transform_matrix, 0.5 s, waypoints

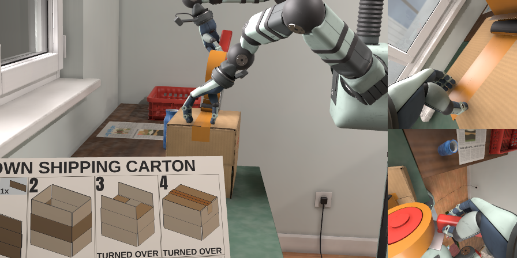R 472 -110 1113, -61 48 -63, 1 -80 -61, 15, tips 9 24 104, 17 51 105, 5 53 106, -11 56 103. L 488 177 966, 0 0 -100, -100 9 0, 47, tips 13 -10 105, 18 -70 105, 3 -69 105, -10 -71 102. Base. Camera 313 1687 1274, 13 -97 -22, -99 -14 4
right matrix: 0.791 0.006 -0.612 0.472 0.375 -0.795 0.476 -0.110 -0.484 -0.606 -0.631 1.113; gripper: 0.015; thumb: 0.009 0.024 0.104; index: 0.017 0.051 0.105; middle: 0.005 0.053 0.106; ring: -0.011 0.056 0.103
left matrix: -0.085 -0.996 0.002 0.488 -0.996 0.085 -0.002 0.177 0.002 -0.002 -1.000 0.966; gripper: 0.047; thumb: 0.013 -0.010 0.105; index: 0.018 -0.070 0.105; middle: 0.003 -0.069 0.105; ring: -0.010 -0.071 0.102
base: 0.000 0.000 0.000

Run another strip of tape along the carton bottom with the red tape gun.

right matrix: 0.789 0.006 -0.614 0.472 0.369 -0.804 0.467 -0.145 -0.491 -0.595 -0.637 1.113; gripper: 0.000; thumb: 0.023 0.066 0.079; index: 0.017 0.028 0.093; middle: 0.004 0.040 0.099; ring: -0.010 0.044 0.099
left matrix: -0.086 -0.996 0.000 0.488 -0.996 0.086 0.000 0.178 0.000 0.000 -1.000 0.962; gripper: 0.048; thumb: 0.013 -0.009 0.105; middle: 0.003 -0.070 0.105
